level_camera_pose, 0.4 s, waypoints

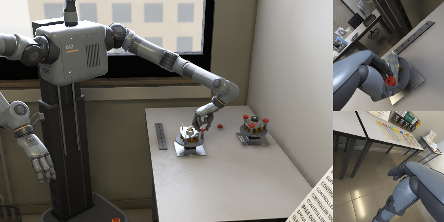R -431 726 1121, 0 100 0, 71 0 -71, 96, tips 17 -13 122, 29 106 123, 6 107 125, -18 107 121. L 180 767 1570, -1 100 -1, 100 1 2, 21, tips 16 -27 123, 25 -65 126, 6 -64 124, -14 -43 57. Base. Camera 883, 1 40 92, 100 -1 0
R392681530500600500571500429096t500500500i500500500m500500500r500500500 L545692643499600499600501502021t500500500i500500500m500500500r500500500 B500500500

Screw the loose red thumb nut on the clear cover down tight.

R392681531500600500571500429096 L545692643500600499589500546029t500505500i500495500m500495500r500501500
